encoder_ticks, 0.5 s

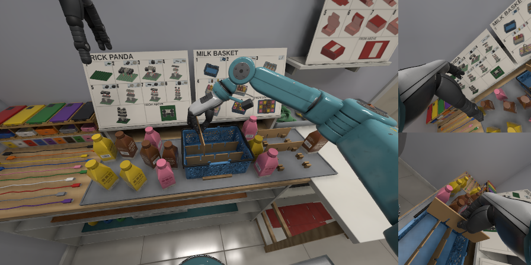R joints 89 36 -70 93 104 -70 -34, 513 -76 194, 0 7 -100, 6 100 7, 0, tips 15 40 124, 22 51 126, 5 53 125. L joints 114 24 -51 86 65 -115 50, 543 148 442, 0 0 -100, -100 0 0, 96, tips 15 12 123, 21 -106 124, 4 -106 125. Torso joints 255. Camera 171 -14 513, 71 -13 -69, -18 -98 0
3065,2461,1257,3102,3236,1256,1661,0,15,40,124,22,51,126,5,53,125,3343,2319,1462,3031,2785,737,2612,96,15,12,123,21,-106,124,4,-106,125,255

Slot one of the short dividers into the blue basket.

3040,2463,1251,3106,3219,1276,1652,0,18,67,111,19,30,115,5,44,120,3343,2319,1462,3031,2785,737,2612,96,15,12,123,21,-106,124,4,-106,125,255
